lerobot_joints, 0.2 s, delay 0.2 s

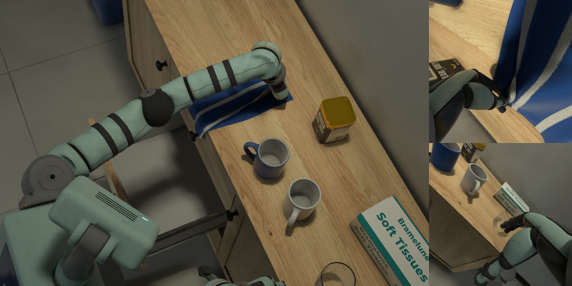R joints 125 83 -68 137 -128 108 -131, 469 -162 951, 0 0 -100, 100 0 0, 81, tips 13 -10 103, 18 89 104, 3 90 105. L joints 96 43 -30 35 83 -91 -69, 806 338 825, 49 52 -70, -12 84 53, 0, tips 11 -42 104, 19 -49 107, 4 -33 100. Torso joints 80. Camera 208 -305 2200, 23 36 -90, 91 -40 8
{"right_j1.pos": 125.2, "right_j2.pos": 82.9, "right_j3.pos": -67.7, "right_j4.pos": 136.9, "right_j5.pos": -128.4, "right_j6.pos": 107.6, "right_j7.pos": -130.7, "right_grip.pos": 100, "right_thumb_x.pos": 12.6, "right_thumb_y.pos": -10.4, "right_thumb_z.pos": 103.3, "right_index_x.pos": 17.8, "right_index_y.pos": 89.0, "right_index_z.pos": 104.3, "right_middle_x.pos": 3.4, "right_middle_y.pos": 89.6, "right_middle_z.pos": 105.3, "left_j1.pos": 96.0, "left_j2.pos": 42.7, "left_j3.pos": -30.2, "left_j4.pos": 35.4, "left_j5.pos": 83.2, "left_j6.pos": -90.6, "left_j7.pos": -69.4, "left_grip.pos": 0, "left_thumb_x.pos": 11.5, "left_thumb_y.pos": -42.1, "left_thumb_z.pos": 103.6, "left_index_x.pos": 19.4, "left_index_y.pos": -49.4, "left_index_z.pos": 107.1, "left_middle_x.pos": 4.2, "left_middle_y.pos": -32.6, "left_middle_z.pos": 100.3, "t1.pos": 79.8}

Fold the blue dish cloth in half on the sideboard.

{"right_j1.pos": 125.1, "right_j2.pos": 83.0, "right_j3.pos": -67.7, "right_j4.pos": 136.9, "right_j5.pos": -128.4, "right_j6.pos": 107.5, "right_j7.pos": -130.7, "right_grip.pos": 100, "right_thumb_x.pos": 12.6, "right_thumb_y.pos": -10.3, "right_thumb_z.pos": 103.3, "right_index_x.pos": 17.8, "right_index_y.pos": 89.0, "right_index_z.pos": 104.3, "right_middle_x.pos": 3.4, "right_middle_y.pos": 89.6, "right_middle_z.pos": 105.3, "left_j1.pos": 95.7, "left_j2.pos": 42.7, "left_j3.pos": -30.2, "left_j4.pos": 35.8, "left_j5.pos": 83.2, "left_j6.pos": -90.6, "left_j7.pos": -69.3, "left_grip.pos": 37, "left_thumb_x.pos": 12.5, "left_thumb_y.pos": -17.6, "left_thumb_z.pos": 104.7, "left_index_x.pos": 17.4, "left_index_y.pos": -60.8, "left_index_z.pos": 105.3, "left_middle_x.pos": 3.9, "left_middle_y.pos": -60.0, "left_middle_z.pos": 105.8, "t1.pos": 79.8}
